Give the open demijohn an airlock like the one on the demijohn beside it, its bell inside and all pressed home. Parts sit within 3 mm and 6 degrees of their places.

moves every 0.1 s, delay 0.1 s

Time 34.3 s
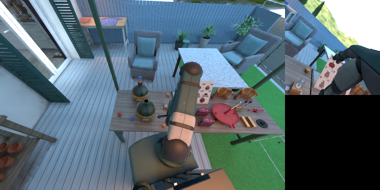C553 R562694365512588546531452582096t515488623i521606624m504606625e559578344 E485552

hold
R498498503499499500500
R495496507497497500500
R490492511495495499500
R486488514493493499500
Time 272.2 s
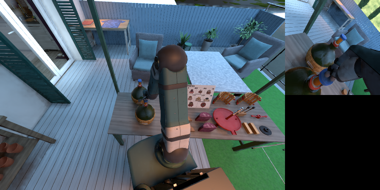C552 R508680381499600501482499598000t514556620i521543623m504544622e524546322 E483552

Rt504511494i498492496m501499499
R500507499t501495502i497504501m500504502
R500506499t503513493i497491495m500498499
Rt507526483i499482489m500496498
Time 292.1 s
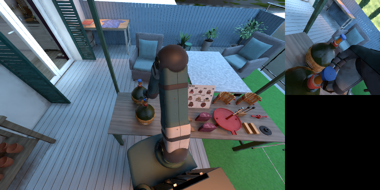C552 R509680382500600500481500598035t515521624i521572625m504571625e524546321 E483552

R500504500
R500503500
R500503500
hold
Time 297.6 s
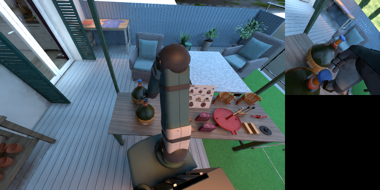C552 R508677381500600500481500598032t515523625i521570626m504570625e524544318 E483552

Rt500509500i500494500m500494500
Rt500504500i500497500m500497500
Rt500501499i500498499m500498499
R500503500t500501500i500499500m500499500
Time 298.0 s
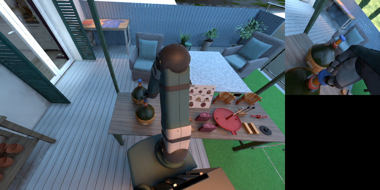C552 R508677381500600500481500598010t515534625i521559626m504559626e524544318 E483552

R500506500
R500508500
R500508500t500501500
R500507500
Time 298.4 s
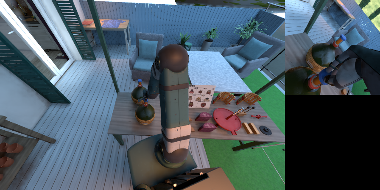C552 R508679381500600500481500598008t515535625i521558626m504558626e524545320 E483552

R501508500
hold
R500507500
hold
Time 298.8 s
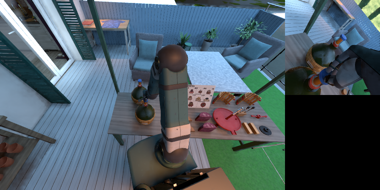C552 R508680381500600500481500598008t515535625i521557626m504558626e524546321 E483552

Rt500501500i499501500
hold
Rt500502500
Ri500501500m501500500
hold
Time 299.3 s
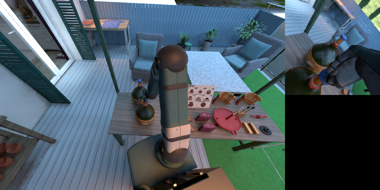C552 R508680381500600500481500598007t515536625i521558625m504558625e524546321 E483552

hold
R501506501
Rt501501499
R501507501m499500500
Ri501500500
hold
Rt501502500
Rt500501500
Rt500504499i499498499m500499499
Rt501508498i499495499m500498499
Rt501509497i499495498
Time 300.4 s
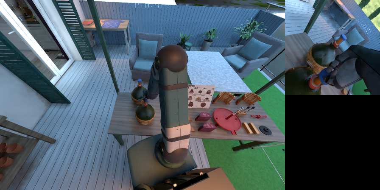C552 R508680381500600500481500598008t515535624i521558625m504557625e524546321 E483552

R501507501t501509497i500495498m500498499
Rt500498501i501504501m500502501
Rt499494502
Rt499493503i500504502m500503502
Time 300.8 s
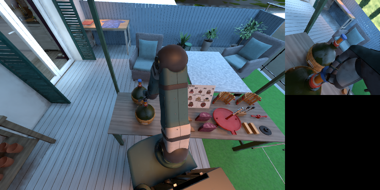C552 R508680381500600500481500598000t516540622i521554624m504555624e524546321 E483552

Rm500503501
Ri500502501m500503501
Ri500503501m500503501
R500501501
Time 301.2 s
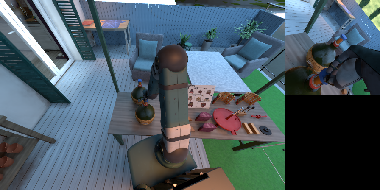C552 R508680381500600500481500598006t515536624i521556625m504558625e524546321 E483552

Rt499497501i500503501
hold
Rt500500501m500500501
hold
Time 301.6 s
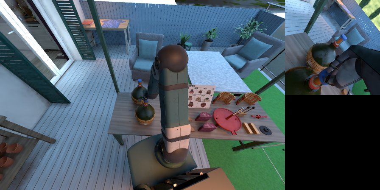C552 R508680381500600500481500598010t515534625i521558626m504559626e524546320 E483552

Rt500501500m500499500
R500504500i500499500
R500507500t500501499
R500510500m500499499
R500512500i500499499
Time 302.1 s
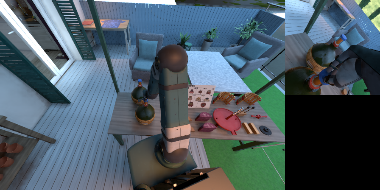C552 R508680381500600500481500598009t515534625i521559626m504559626e524546321 E483552

R501513499t500502499
R501514499t500503499
hold
R501515500t500503499
Rt501504500i500498500
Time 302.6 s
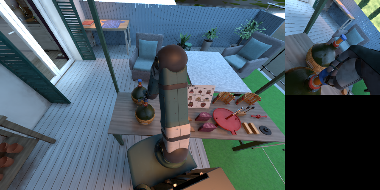C552 R508680382499600500481499598010t515534624i521559625m504558625e524546322 E483552

hold
Rt501505500i500498500
Rt501505499
Rt501505499i500497499
hold
Rt501506499
hold
Ri500496500
Rt501507498
hold
Rt502508498i500497499
R501515499
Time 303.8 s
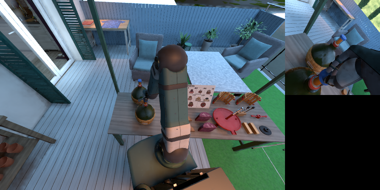C552 R508680382499600501481499598009t514533625i521558626m504558625e524546322 E483552

Rt502509498
hold
Rt502509498
hold
R501513500t502510498
R500511500
R500508500t503510497i500496498
R501504500
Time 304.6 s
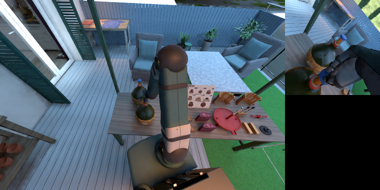C552 R508680381499600500481500598007t514535625i521558626m504558625e524546322 E483552

R501501501
R500498502i500502501
R500495501t501501500i500503501m500501501
R501495500t499496501
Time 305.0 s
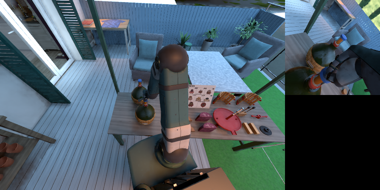C552 R508679381500600500481500598000t517543622i521556624m504557625e524545320 E483552

R501497499t498493502
R500499500
hold
hold
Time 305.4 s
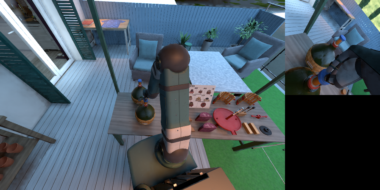C552 R508678381500600500481500598005t516538624i521558625m504558625e524544319 E483552

hold
R500499500t500497500i500503500m500503500
R500497500t500485500i500515500m500515500
R502496502502496497500t500473500i500526500m500526500
R503496503504492494500t500475500i500524500
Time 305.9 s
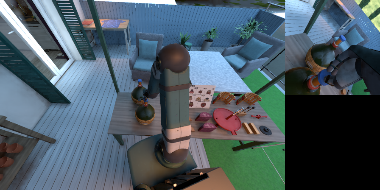C552 R508677381500600500481500598015t515532624i521562625m504563625e524544318 E483552

R501497502506488492500m500515500
R499499500507486491500
R498500499508485490500
R498500499508485490500
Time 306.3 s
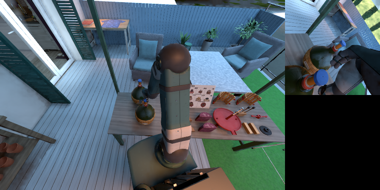C552 R509676382510599508466496594063t515508624i521586625m504586626e524544318 E483552

R498501498508485490500
R499502498508486489500
R498503498509486489500
R498505498509486489500
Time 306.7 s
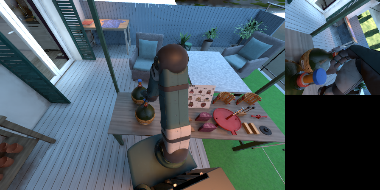C552 R509676382521595523446492584064t515507624i521586625m504587626e523544318 E483552

R498508497508487489500
R499511498507489491500
R499514499504494494500
R500515500
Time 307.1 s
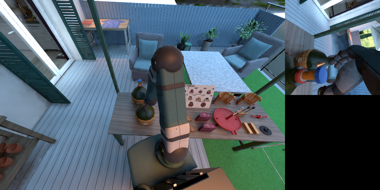C552 R509678381529588537432492573064t515507624i521586625m504587626e521547322 E483552

R500514500
R501513499500500500500
hold
R500503500
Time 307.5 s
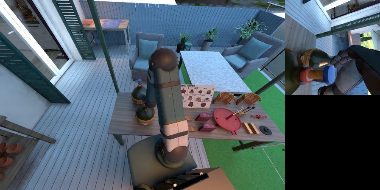C552 R509684381531586540429493570064t515507624i521586625m504587626e520552328 E483552

hold
R500500500
R500500500t500504500i500497500m500496499
R500502499t500508500i500495500m500498499
R500504499t500503500i500497500m500497500
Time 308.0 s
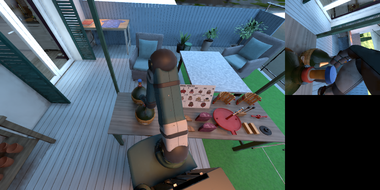C552 R509685381531586540429493570063t515508624i521586625m504586625e519553328 E483552

R499505499
R499506499
R499506499
R500506500
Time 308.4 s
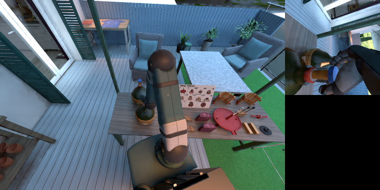C552 R509687381530586540429493570056t515511624i521582625m504583625e519554330 E483552

R500507500
R500507500
R500506500
R500506500
